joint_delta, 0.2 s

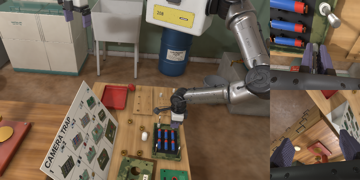R joints 69 59 -48 124 94 -115 62, 409 -300 472, 0 0 -100, 0 100 0, 94. L joints 63 39 -123 112 45 -57 -151, 315 190 40, 0 0 -100, -90 -44 0, 13. Torso joints 505. Base. Camera 1013 372 803, -67 -40 -63, -55 84 4

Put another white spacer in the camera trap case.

L500500500500500500500515 B500500500
